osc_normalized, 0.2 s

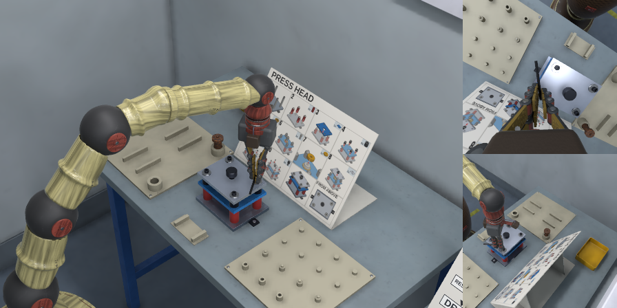R 662 -193 150, 0 1 -100, -34 94 1, 6. Base. Camera -514 -1051 1470, 59 47 -65, 62 -79 -1

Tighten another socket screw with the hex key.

[0.001, 0.005, -0.005, -0.006, 0.009, -0.044, 1.00, 0.000, 0.000, 0.000]
